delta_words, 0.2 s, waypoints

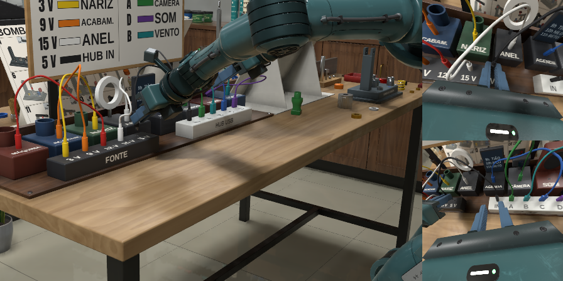R 23 230 1329, -74 60 31, 39 0 92, 26. L -150 297 1210, -61 60 51, 64 0 77, 10. Base. Camera 385, 1 27 96, 100 -3 0

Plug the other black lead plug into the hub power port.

R right 0 L down 13 tipaway 0 close 10 B500500500
